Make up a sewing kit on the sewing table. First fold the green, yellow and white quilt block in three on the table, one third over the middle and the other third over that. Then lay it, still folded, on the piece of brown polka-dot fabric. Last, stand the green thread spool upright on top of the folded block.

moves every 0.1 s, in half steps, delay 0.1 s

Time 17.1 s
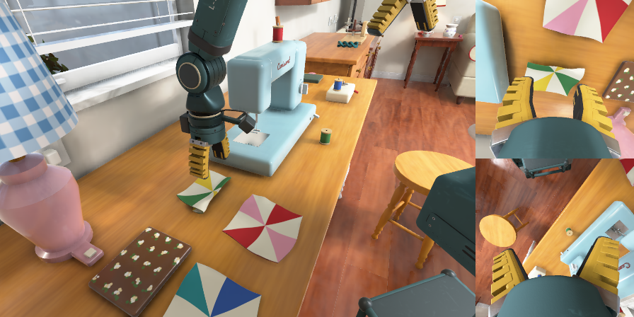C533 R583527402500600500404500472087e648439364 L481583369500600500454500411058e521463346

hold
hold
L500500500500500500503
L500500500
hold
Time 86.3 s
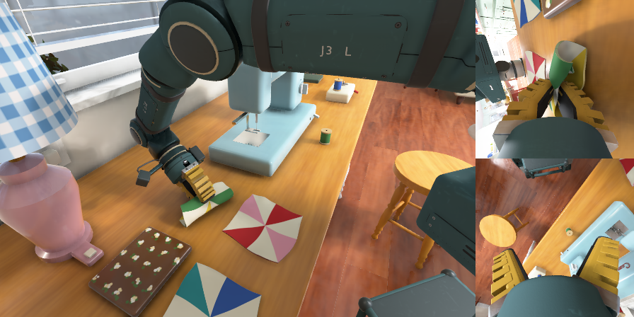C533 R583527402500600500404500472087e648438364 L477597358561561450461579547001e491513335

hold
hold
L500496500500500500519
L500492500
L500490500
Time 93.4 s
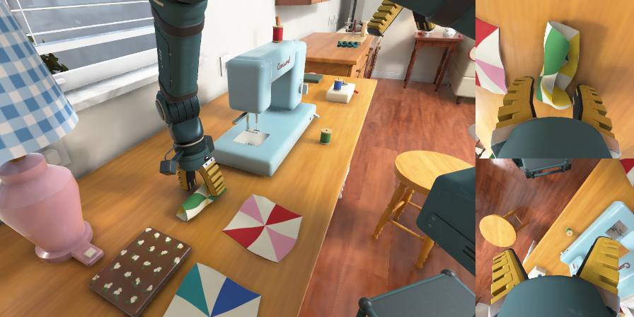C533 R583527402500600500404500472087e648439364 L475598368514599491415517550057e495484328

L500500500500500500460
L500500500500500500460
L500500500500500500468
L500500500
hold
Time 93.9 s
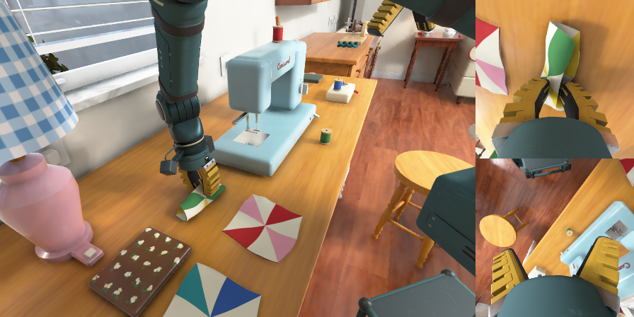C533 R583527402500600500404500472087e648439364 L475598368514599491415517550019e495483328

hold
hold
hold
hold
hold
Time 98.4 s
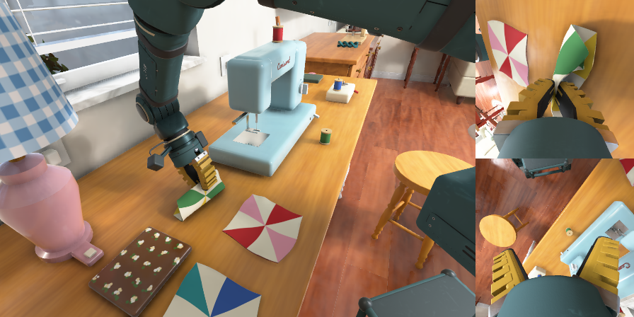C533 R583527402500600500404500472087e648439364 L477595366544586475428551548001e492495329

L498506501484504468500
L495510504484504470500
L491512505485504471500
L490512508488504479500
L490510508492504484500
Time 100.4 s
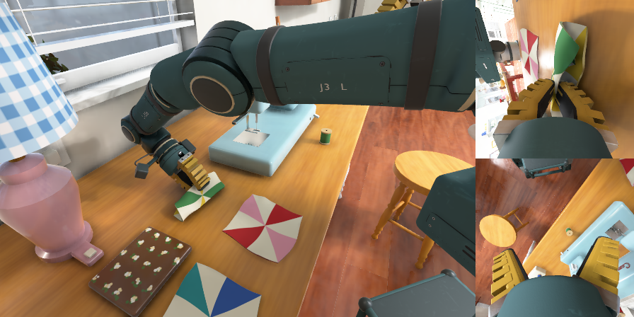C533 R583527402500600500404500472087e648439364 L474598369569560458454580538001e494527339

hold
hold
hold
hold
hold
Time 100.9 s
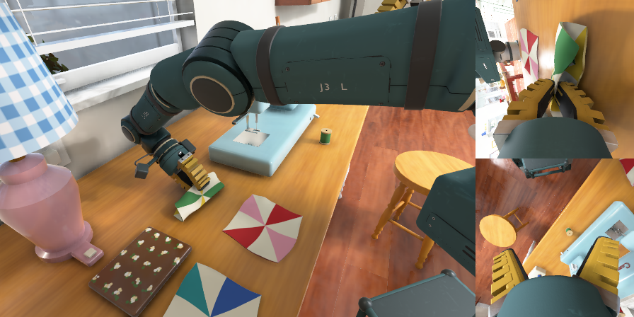C533 R583527402500600500404500472087e648439364 L474598369569560458454580538001e494527339

hold
hold
hold
hold
hold
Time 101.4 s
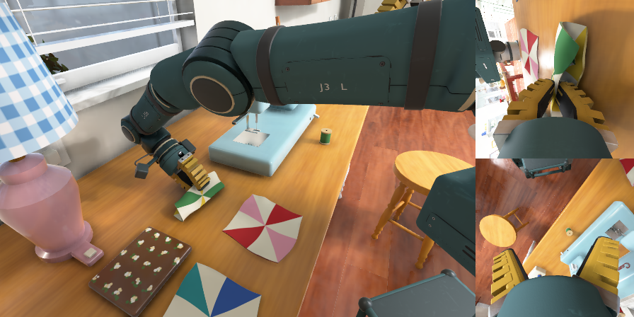C533 R583527402500600500404500472087e648439364 L474598369569560458454580538001e494527339

hold
hold
hold
hold
hold
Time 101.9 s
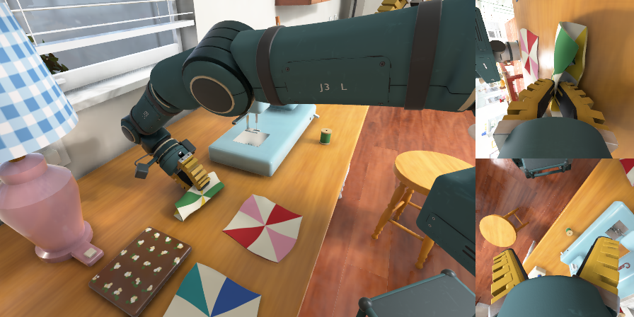C533 R583527402500600500404500472087e648439364 L474598369569560458454580538001e494527339

hold
hold
hold
hold
hold
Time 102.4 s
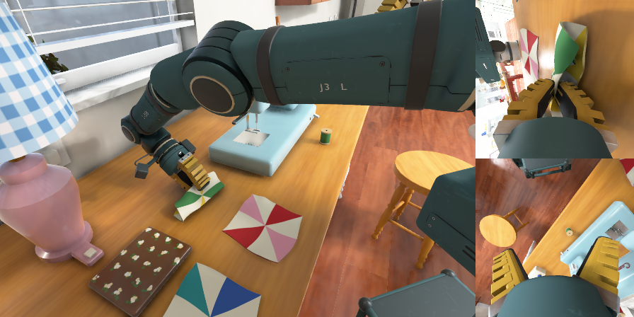C533 R583527402500600500404500472087e648439364 L474598369569560458454580538001e494527339

hold
hold
hold
hold
hold
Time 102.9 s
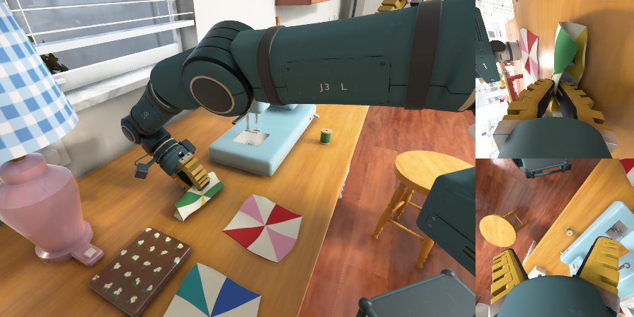C533 R583527402500600500404500472087e648439364 L474598369569560458454580538001e494527339

L500500500500500500518
L500494500
L502490499
L500490500
L496494501
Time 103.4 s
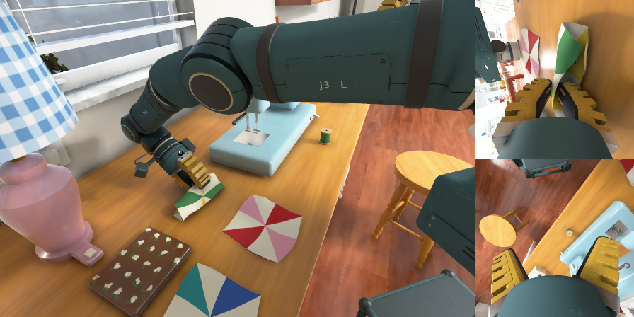C533 R583527402500600500404500472087e648439364 L474597368569560458454580538019e494526339

L488496509503500501500
L482496515504500505500
L479492517509500512500
L479488517513500518500
L483474513517500523500
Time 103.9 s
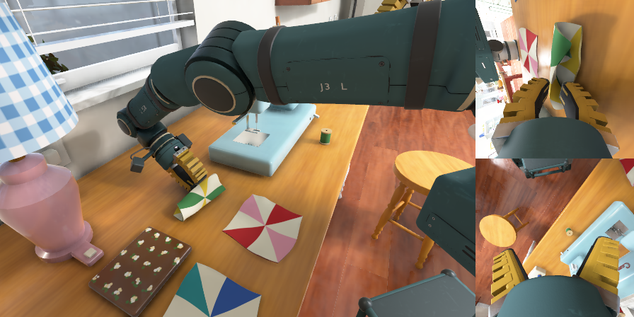C533 R583527402500600500404500472087e648439364 L470595371566564460450577541020e495526340

L490464508518498525500
L494468502511486524500
L500482500501472521505
L501490497496466519500
L501490497496466517508
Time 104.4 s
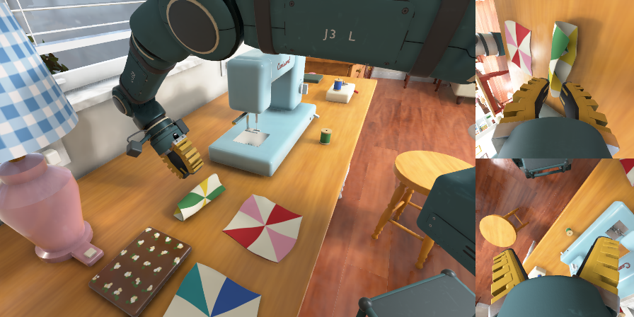C533 R583527402500600500404500472087e648439364 L468589373554580473432560542020e492506334

L503488497496466517500
L503490497496464517500
L503490497496464517500
L502492495496466517505
L504492494496466517500
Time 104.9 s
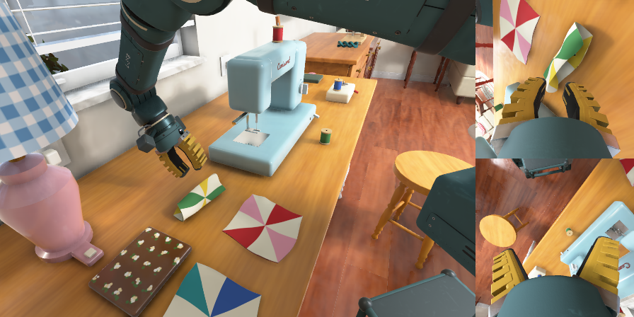C533 R583527402500600500404500472087e648439364 L469587372548587486415550515029e492494329

L506492493496466517500
L506494493496466517500
L506496493496466517505
L505496492496464517500
L505496490496466517500
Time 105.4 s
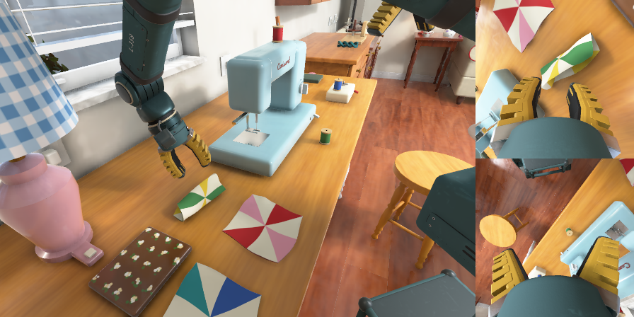C533 R583527402500600500404500472087e648439364 L470585370537593495408536485042e495483326

L505496492496466517500
L505498492496466517506
L505500492496464517500
L505498492496466517500
L505498492496466517500
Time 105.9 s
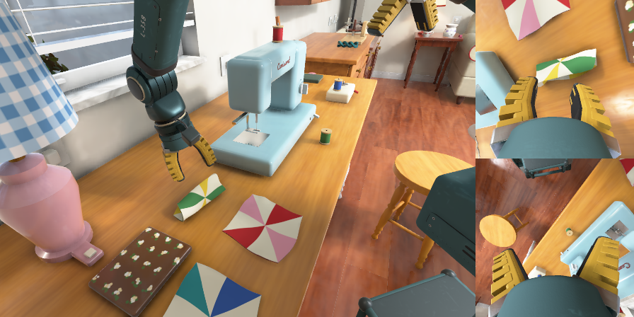C533 R583527402500600500404500472087e648439364 L472584368523597501413521455050e499474326

L505498492496466517505
L505498492494466517500
L505498492494466517500
L507500491496466517500
L505500492496468517500
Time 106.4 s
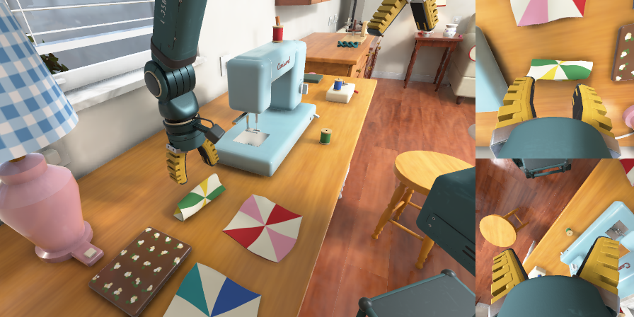C533 R583527402500600500404500472087e648439364 L473584366508600501430506429056e505467330

L502498495497480510500
L502498499500492504503
L499500498
hold
hold
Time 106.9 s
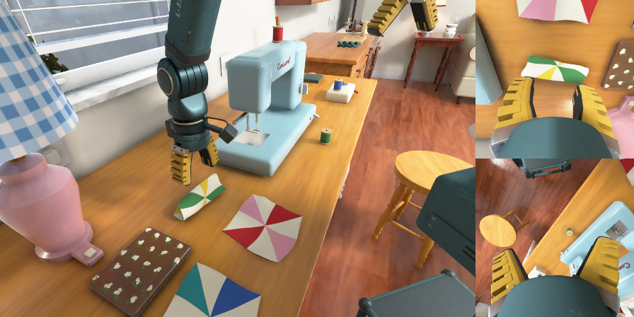C533 R583527402500600500404500472087e648439364 L474584364500600500441500419060e509465333

hold
L502516499497504499500
L503532497497506499500
L503542497499508498500
L503542497500506500500
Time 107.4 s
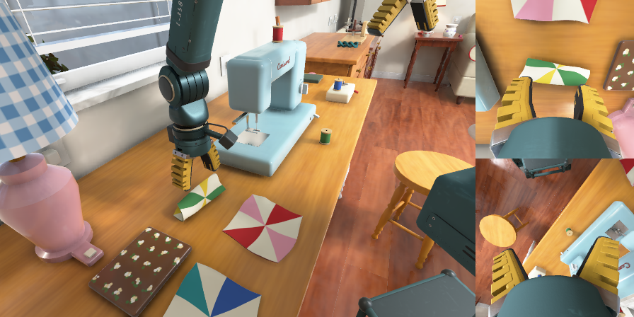C533 R583527402500600500404500472087e648439364 L474588364500600499439499421061e508467334

L499542498500504500500
L498540501
L495538504
L493532505
L495526504
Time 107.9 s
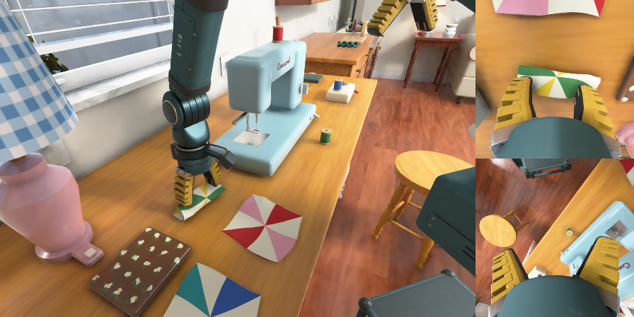C533 R583527402500600500404500472087e648439364 L474598364501600499437500422061e505475337

L497518503
L499514503
L498508501
L500508500
hold
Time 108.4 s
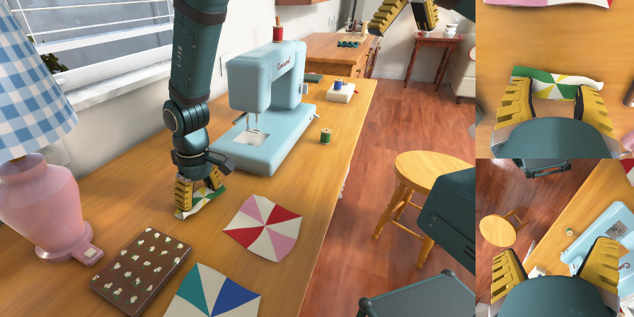C533 R584527402500600500404500472087e648439364 L473602365500600499437500422061e503479338

hold
L499488498500500500500
L499466496500500500490
L493446488501500502490
L489438476501500502490
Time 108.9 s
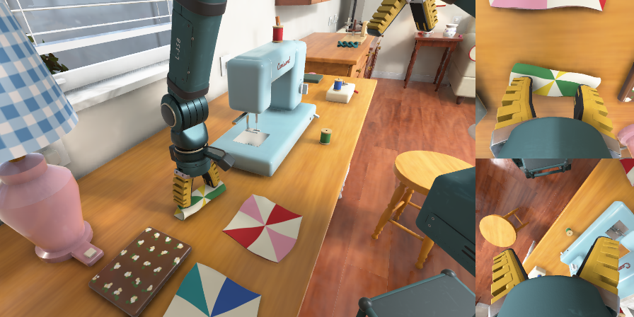C533 R583527402500600500404500472087e648439364 L473597364500600500437500422061e504476337

L488448473500500500479
L487464477
L493484488
L499494496
hold
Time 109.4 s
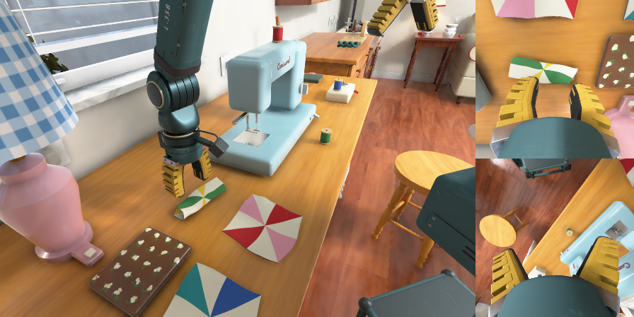C533 R583527402500600500404500472087e648439364 L470587359500600500437500422040e506467330

L500500500
L499498498
L499494498
hold
hold
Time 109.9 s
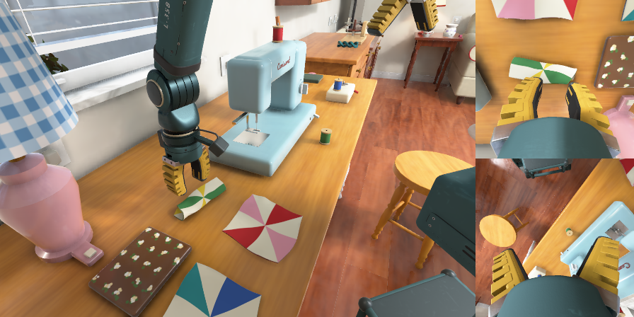C533 R583527402500600500404500472087e648439364 L470587359500600500437500422038e506467330

hold
L496516501
L495532504500502500500
L495546504502504499500
L495546504502504499500
L498544501
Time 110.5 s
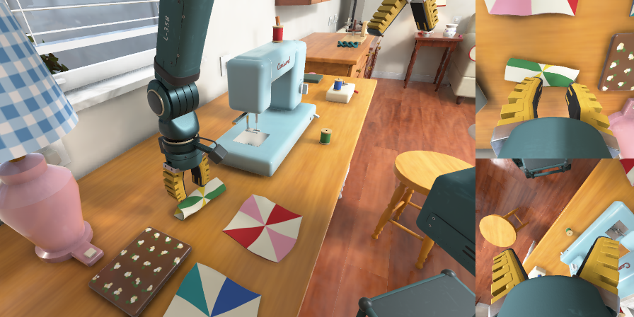C533 R583527402500600500404500472087e648439364 L469592360500600500436500423038e504471332

L498536501
L498526501
L500520500500500500497
L500514500
L500508500
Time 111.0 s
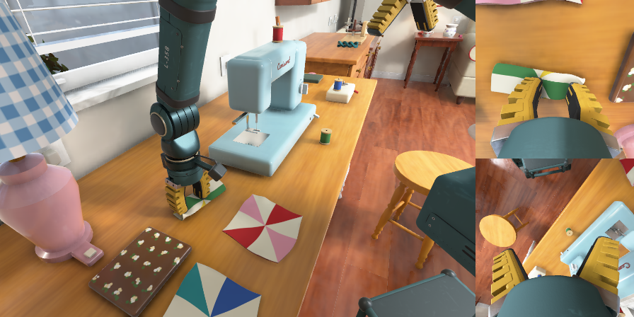C533 R583527402500600500404500472087e648439364 L469601360500600500435501424038e501478334

hold
hold
hold
hold
L500508500500500500490
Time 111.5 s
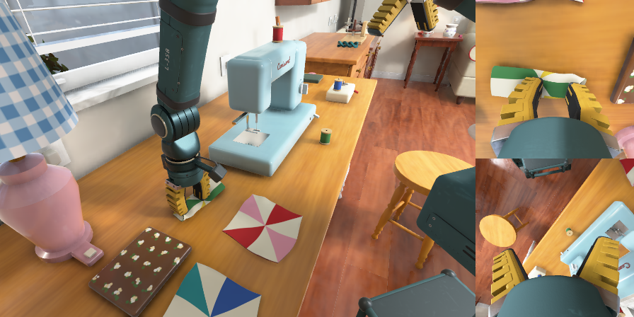C533 R583527402500600500404500472087e648439364 L469601360500600501435501424037e501478334

L500510500500500500490
L501510497500500500490
L501510497499500498490
L501508497497500499490
L502510499497500499490
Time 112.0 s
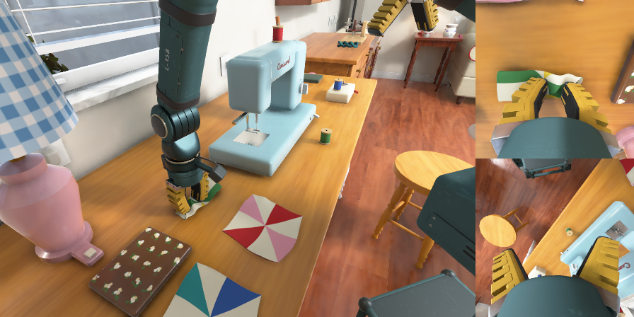C533 R583527402500600500404500472087e648439364 L469601360500600501435501424024e501478334

L502510499500500500490
hold
hold
L501508497499500498492
L502508499499500498492
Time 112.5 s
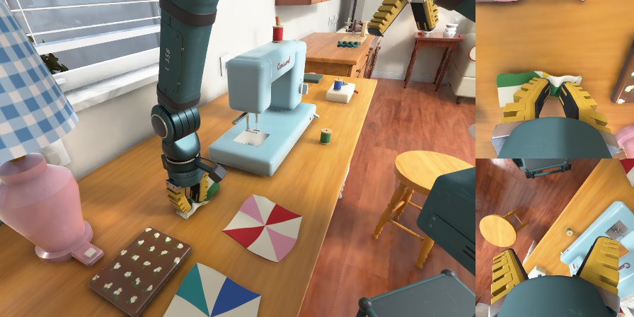C533 R583527402500600500404500472087e648439364 L469601360500600501435500424012e501478334

hold
hold
L501494497
L501482497497500499495
L499472498
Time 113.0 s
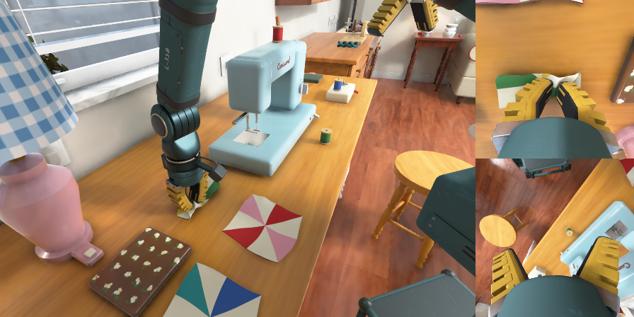C533 R583527402500600500404500472087e648439364 L469600360500600501435501424008e501478334

L497468497500500500500
L493470492
L489474487
L485480482
L484486480
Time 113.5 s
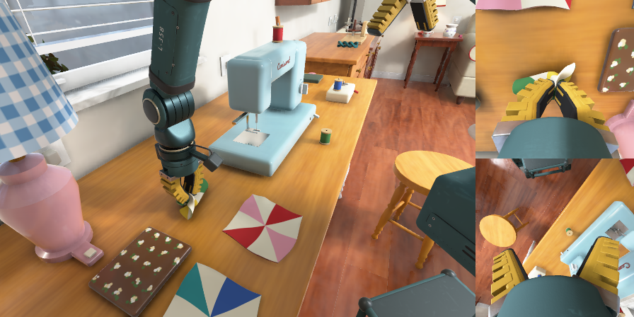C533 R583527402500600500404500472087e648439364 L467593358500600500435500424002e502473331

L489492487
hold
hold
hold
L493494481
L485486461
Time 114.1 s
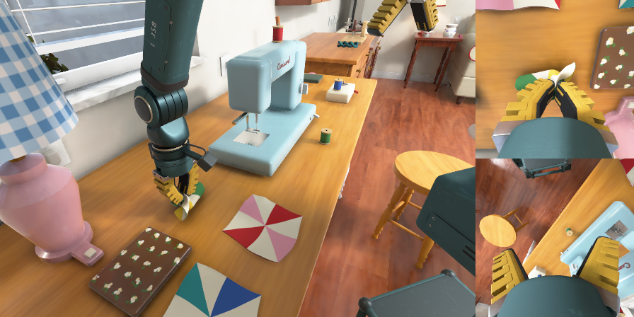C533 R583527402500600500404500472087e648439364 L466592355500600500435500424002e502472328

L482482447
L481484445
L481490443
L480494441
L480498441
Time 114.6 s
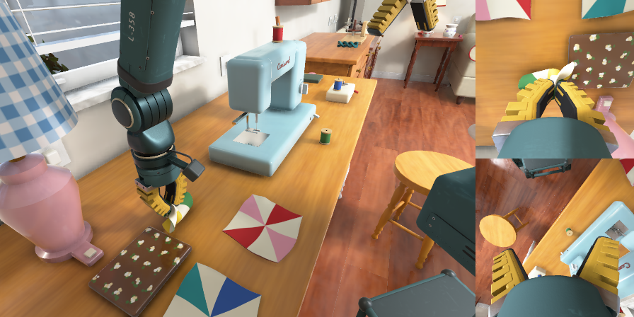C533 R583527402500600500404500472087e648439364 L461588343500600500435500424002e500468320

L481500443
L481502443
L480504441
L480506441
L481508443
